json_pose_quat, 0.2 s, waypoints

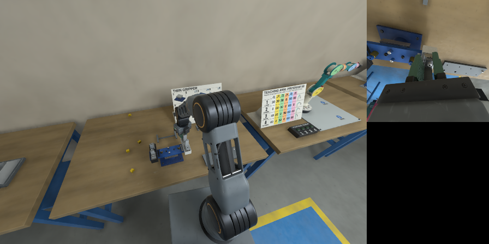R 497 73 147, -1 0 -100, 47 -88 -1, 22. Base. Head -10 46. Camera 19 153 763, 68 -12 -72, -17 -98 0
{"arm": {"position": [0.497, 0.073, 0.147], "rotation": [0.002, -0.970, -0.241, 0.003], "gripper": 0.022}, "base": [0.000, 0.000, 0.000], "head": [-0.175, 0.803]}

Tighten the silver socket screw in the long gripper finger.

{"arm": {"position": [0.497, 0.071, 0.146], "rotation": [0.002, -0.969, -0.245, 0.003]}, "head": [-0.172, 0.804]}
